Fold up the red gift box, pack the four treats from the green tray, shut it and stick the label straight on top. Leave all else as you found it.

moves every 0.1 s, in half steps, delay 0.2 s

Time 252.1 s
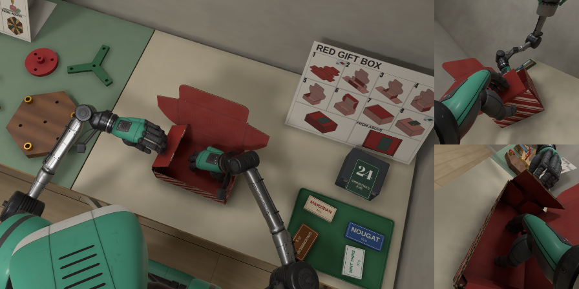C566 R501801358500600501410500545073t515502624i521590625m504589625r488591622l472591608e556766274 L464782368560577479427564525048t515484624i521420625m504421625r488421622l473419609e373785323

L527524497497506518500i500501500
L520522500497508526500
L514518500497508530500
L508512501496506522500
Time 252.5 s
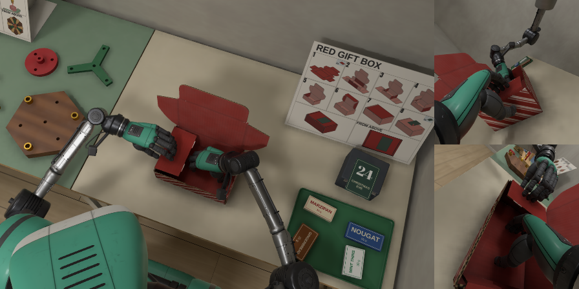C566 R501801358500600501410500545073t515502624i521590625m504589625r488591622l472591608e556766274 L468787366551583476422556527048t515484624i521421625m504421625r488421622l473419609e376784326

L504506503m500501501
L502504502499500504500
hold
hold
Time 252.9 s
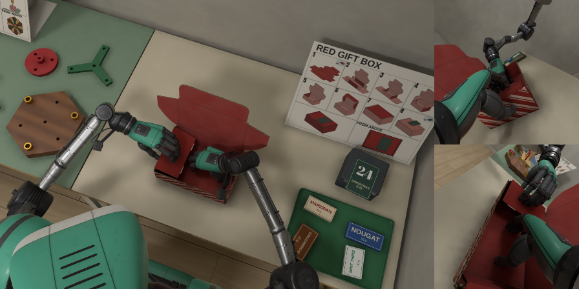C566 R501801358500600501410500544073t515502624i521590625m504589625r488591622l472591608e556766274 L469788366542587474417549528048t515484624i521421625m504421626r488421622l473419609e377782330

L501504504500502502500t500497500i500503500r500503500l500504500
L501506504498506514500t500495500i500505500m500501499r500505500l500506500
L501508506495510528500r500505500l500506500
L503510507492510533500t500496500i500505500r499500500l500505500
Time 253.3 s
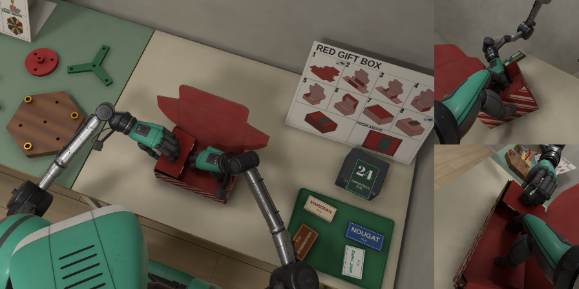C566 R501801358500600501410500545073t515502624i521590625m504589625r488591622l472591608e556766274 L469788366539588473416546529045t515482624i521423625m504421626r488423622l473423609e378781331

L505514505492508531500t500496500i500505500
L508516503495506530500t500498500i500501500m500501500r500501500
L508514503497504526500t500495499i500502500m500502500r500502500
L506514503498502524500
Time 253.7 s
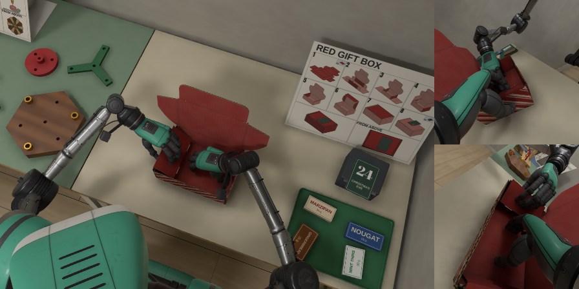C566 R501801358500600501410500545073t515502624i521590625m504589625r488591622l472591608e556766274 L468791366517593467410528533037t515478624i521428625m504422625r487423622l473427609e383776338

L506514501498502522500t500494499i500504499m500503500l500502500
L506514501498502522500m500503500
L508514503499500520500r500502500
L506514503499500518500t500495499i500503500m500502500l500502500
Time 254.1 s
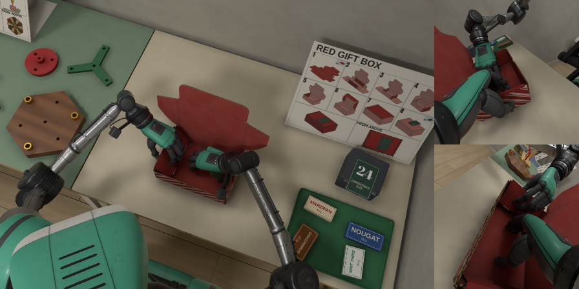C566 R501801358500600501410500545073t515502624i521590625m504589625r488591622l472591608e556766274 L469793366500594466407512534030t516473624i521431625m504426625r487425622l473429609e387773341

L506514501499500516500t500494499m500502500r500502499
L504510503500500512500t500493499i500503500m500502500r500502499l500501500
L504508503t500492498i500504499m500503499
Lt500491498
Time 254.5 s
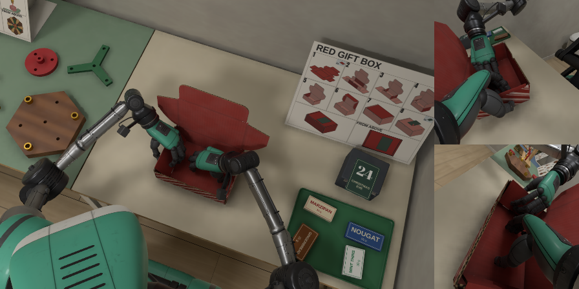C566 R501801358500600501410500545073t515502624i521590625m504589625r488591622l472591608e556766274 L469794366491593466406503534027t516472623i521432625m504428625r487427621l473430609e390771343

Lt500494499i499503500m500502500
Lt499496499i499501500m500501500r500500501
L502506502498500498500t500494499i499502500
L495510503497502495500t500486496i500506498m500503499r500501500
L489512506497502495500t501484495i500507498r500503499
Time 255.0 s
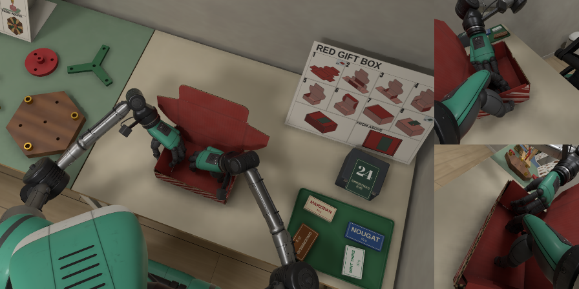C566 R501801358500600501410500545073t515502624i521590625m504589625r488591622l472591608e556766274 L469794366490593466406503534027t516472624i521433625m504428625r487427621l473430609e391771343

L489510506494502499500t501484495i500509498m500504499l499501500
L493508505492500501500i500510498m500505499r500503499l500502500
L497504504489500502500t499489497i500512497m500506498r500504500
L498502502489500504500i499513497m500506498l500503500
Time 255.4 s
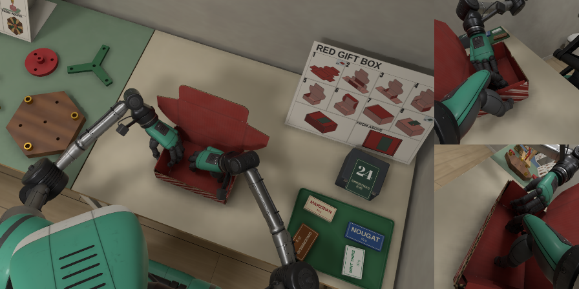C566 R501801358500600501410500545073t515502624i521590625m504589625r488591622l472591608e556766274 L467795367492593463407506535020t517465622i521432625m504429625r487428621l473430609e390771343

L498500500489500504500t499489497
L498498500491500505500m500506499r501504499l500503500
L496500499491500503500
Lt501487496i500513496r501504499l501503500
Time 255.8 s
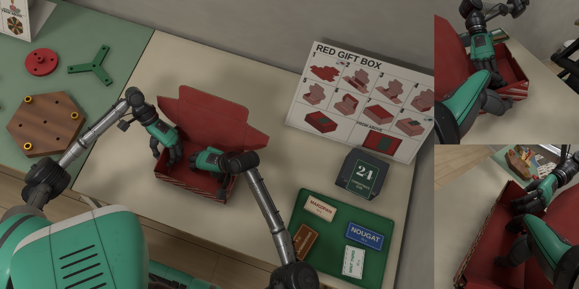C566 R501801358500600501410500544073t515502624i521590625m504589625r488591622l472591608e556766274 L467795366490590457406506535017t515465622i520434625m504431624r487429622l472431609e392771343

L496502499496500501500
hold
Lt502487496m501506499l501503500
hold
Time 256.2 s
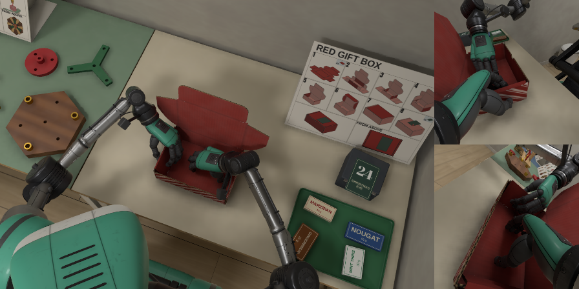C566 R500801358500600500410500544073t515502624i521590625m504589625r488591622l472591608e556766274 L467795366489588454406506535016t515464622i520434625m504432624r488431621l472432609e392771343

Lt502482493i500516495m501507498
L498500502t503478491i500518494m500508497r500504499l500503499
Lt503477490
L497498504t503477490i500518494m500508497l501503499
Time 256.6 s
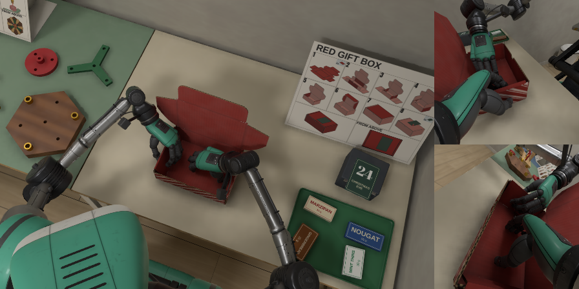C566 R500801358500600500410500544073t515502624i521590625m504589625r488591622l472591608e556766274 L467795366489588454406506535015t515464622i520435625m504433625r488431621l473433609e392771344

L499496504t503477490i500518494m501508497l501503500
L499494504i500519493m501509497
L499492504
hold
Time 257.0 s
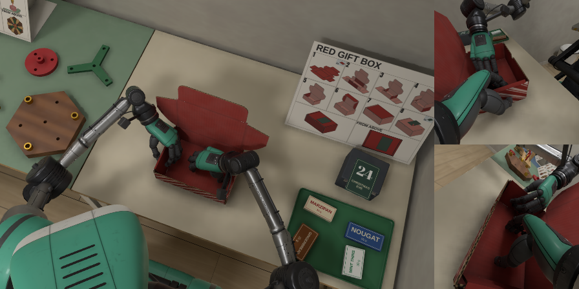C566 R500801358500600500410500544073t515502624i521590625m504589625r488591622l472591608e556766274 L467795366488588454406505535012t515462622i521436625m504434625r488433621l472434609e392771344

L499494504
hold
Lt503477490i499520493m500509497r500503500l501504499
hold
L499500504
L499506504
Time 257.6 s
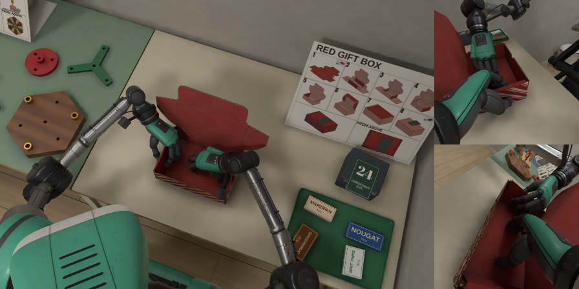C566 R500801358500600500410500544073t515502624i521590625m504589625r488591622l472591608e556766274 L467795366488588454406505535011t515462622i521437625m504435625r488433621l472435609e393771344

L499510504t503476490m500509497r500503499
L499516504
L500518502
L502520502
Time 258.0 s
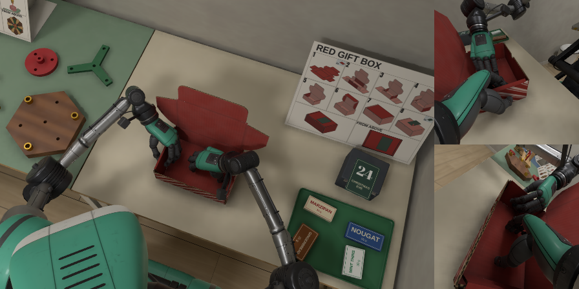C566 R500801358500600501410500544073t515502624i521590625m504589625r488591622l472591608e556766274 L466795367489588454406506535008t517460622i522438625m504437625r488435621l473436609e393771344

L502520502t500479491i498519493l501502500
L502522502t502476488i498517493m500506497r500502500l499500501
hold
hold
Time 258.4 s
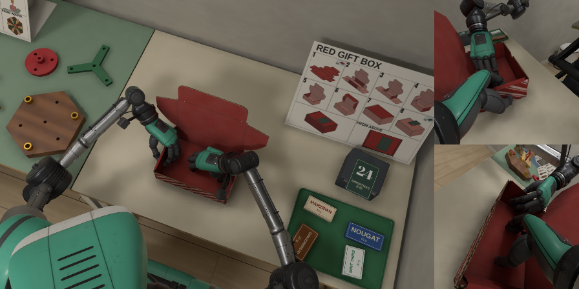C566 R500801358500600501410500544073t515502624i521590625m504589625r488591622l472591608e556766274 L466796367489589455407506536005t518459622i520439625m504438624r488437620l473438609e393771344

Li500516494r500502500l500502500
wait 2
L502518500t501478489r500502500l501502500
L502516502
L500514502
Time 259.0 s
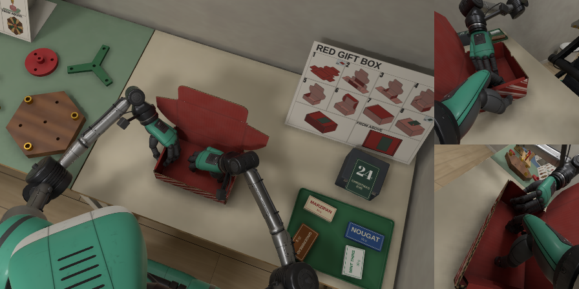C566 R500801358500600501410500544073t515502624i521590625m504589625r488591622l472591608e556766274 L466796367488589455407506536004t518459621i521439625m504439624r488438621l472439609e393771344

L500512502r500503499l500502499
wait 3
L500516502t501481492i499514495m501504499l501501500
L500522502t500484493i499513495m501503499r501502500
L500526502t500486494i499512496
L500530502t500487495i500511496m500502499
L500532502t499488495
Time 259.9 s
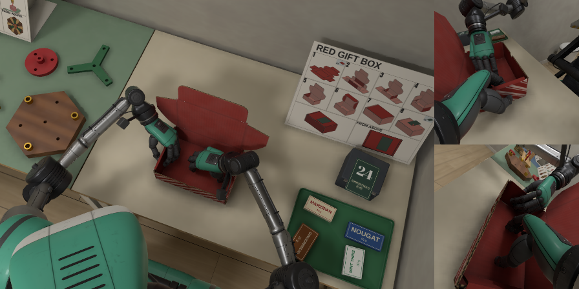C566 R500801357500600501410500544073t515502624i521590625m504589625r488591622l472591608e556766274 L466796367488589455407506536004t518458621i521439625m505438624r488439621l472439609e393771344

L500534502t499489496i500510497
Li499509497
R504530499 L498534502m500501500
L498534502t498489496
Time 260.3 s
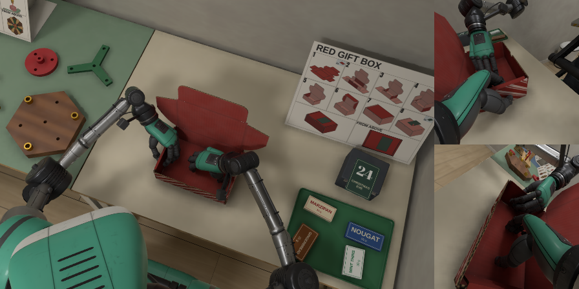C566 R500801357500600501410500545073t514502624i521590625m504589625r488591622l472591608e556766274 L466797367489590457407506537004t519459621i522441625m504439623r488440621l472440609e392771343

L498534502
L498534502
R504530501 L498536502
hold
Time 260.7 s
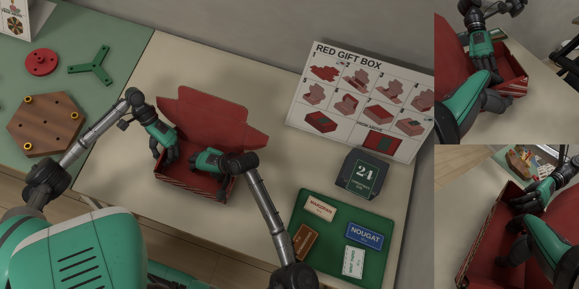C566 R500801357500600501410500545073t514502624i521590625m504590625r488591622l472591608e556766273 L466797367489590458407506537004t519460621i521441624m504439624r488440621l472440609e392771343

L498534502489496504500
hold
L498534502
hold
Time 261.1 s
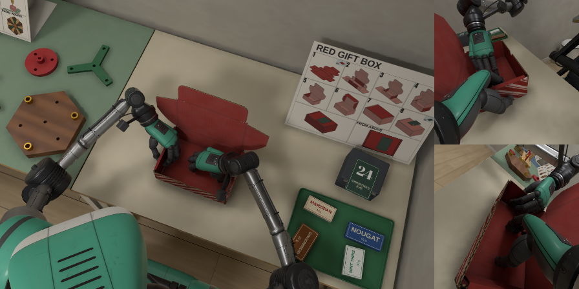C566 R500801357500600501410500545073t514502624i521590625m504590625r488591622l472591608e556766274 L466797367490590459407506537004t519460621i521441624m504440624r488440621l472440609e392771343

Li499507498
hold
Lt497491497i499506498m500499500
L496536501t497493498
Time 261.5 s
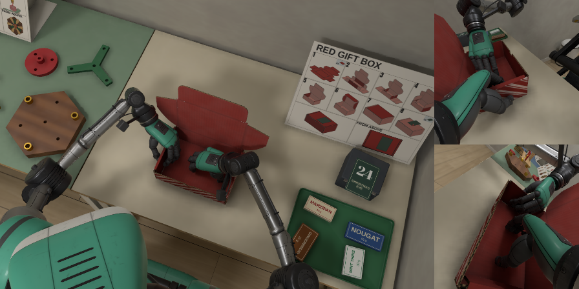C566 R500801357500600501410500545073t514502624i521590625m504590625r488591622l472591608e556766274 L466797367490591459407506537005t519460621i521441624m504440624r488440621l472440609e392771343

L496538501t497494498i500505498
L496538501t497494499i500504499r499500500
Lt497494498m500499500
L496536501t497495498
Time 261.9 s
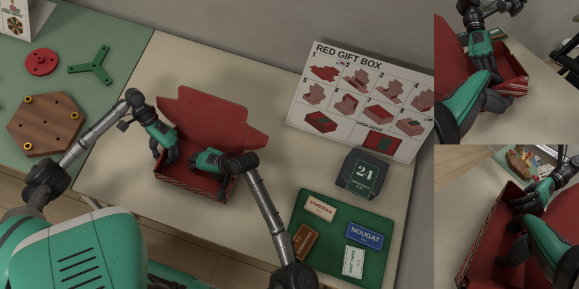C566 R501801357500600501410500545073t514503624i521590625m504590625r488591622l472591608e556766274 L466798367490591459407506537006t519461622i521441624m504439624r488440621l471440609e392771343

L496538501i500503499
Lt498495498
L494538501
L494540501m500500501
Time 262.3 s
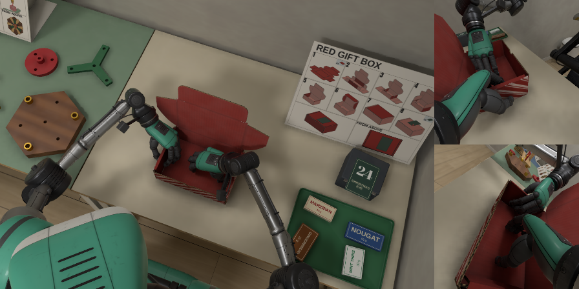C566 R501801357500600501410500545073t514503624i521590625m504590625r488591622l472591608e556766274 L467798367490591460407506537007t519462622i521441624m504438624r487440621l471440609e392771343

hold
hold
Lt498495499
hold
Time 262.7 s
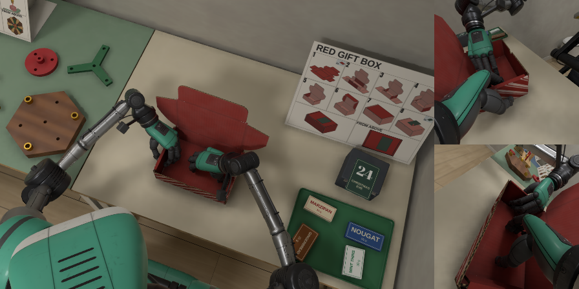C566 R501801357500600501410500545073t514503624i521590625m504590625r488591622l472591608e556766274 L467799367491592461407507537007t519462622i521441624m504438625r487440621l471440609e392772343

Lt498494499
hold
Li500503499
L494534501t499497499i500502500l501500500
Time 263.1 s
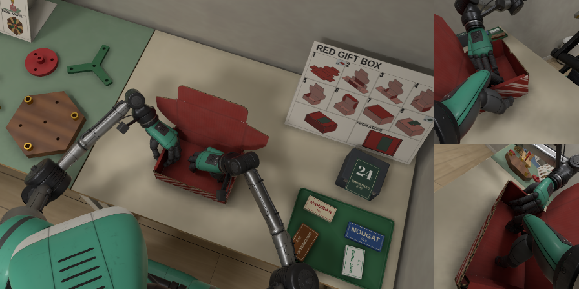C566 R501801357500600501410500545073t514503624i521590625m504590625r488591622l472591608e556766274 L467799367491592461407506537007t518462623i521442624m504438625r487440621l471440609e392772343

L494524501t500500499i499500500l501500500
L494518501t500501500i500499500m500499500r500499500l500499500
L494512501t500502500i500498500m500498500r500498500l500498500
L494508501t500502500i500498500m500497500r500497500l500497500
L494504501t500503500i500497500m500496500r500496500l501496500
R504520499 L496492501493496503500t499511501i500491500m500491500r500490500l501488500
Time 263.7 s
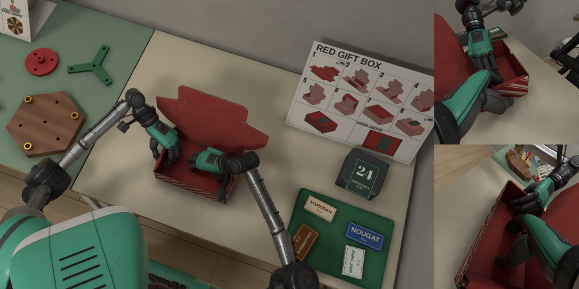C566 R501801357500600501410500544073t515502624i521590625m504590625r488591622l472591608e556766274 L466798367489591459407506537011t518464623i521440625m504437625r487439621l470439609e392771343

R504502499501502504500 L498472502502496500500t498517501i500485500m500486500r500486501l501485501
R502480500 L500452502511494496500t498521501i500481501m500484501r500482501l501481501
R502454500 L502442500519496493500t498518501i500484501m500486501l501484500
R500432498502502502500t500499500i500501500m500501500 L502442500524496492500m500492500r500490500l502490499
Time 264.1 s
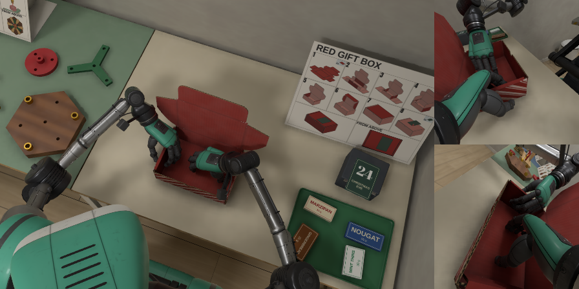C566 R501801358500600501411500545072t515503624i521590625m504590625r488591622l472591608e557766273 L466794367489591459407505536035t516477624i521428625m504425625r487427622l471426610e390771344

R500426498 L502446502528494491500l502495499
R509428495 L497452506528490489500t500502500i500498500
R524434490500502500500 L490458508526488490500
R546450480 L480468509521482494500
